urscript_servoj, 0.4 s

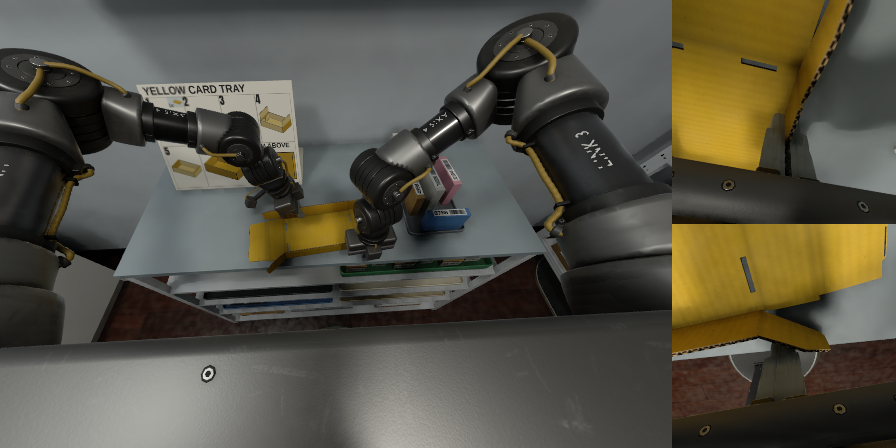R joints 99 6 -122 126 -60 -10 17, 360 -95 21, 0 0 -100, 12 -99 0, 0. L joints 96 19 -120 101 -45 1 87, 511 85 21, 4 -28 -96, 99 12 1, 2. Torso joints 739. Base. Head -3 58. Camera 117 -3 581, 53 -3 -85, -5 -100 0
servoj([1.7219, 0.1126, -2.1241, 2.1969, -1.0416, -0.1720, 0.2983]) # right
rq_move(255) # right
servoj([1.6738, 0.3347, -2.1006, 1.7644, -0.7808, 0.0129, 1.5246]) # left
rq_move(250) # left
set_torso([0.739])
set_base([0.000, 0.000, 0.0000])
set_head([-0.0519, 1.0137])

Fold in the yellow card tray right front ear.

servoj([1.7294, 0.1943, -2.1384, 2.1450, -1.0309, -0.1394, 0.1701]) # right
servoj([1.6585, 0.3284, -2.1073, 1.7489, -0.7764, 0.0098, 1.5187]) # left
rq_move(254) # left
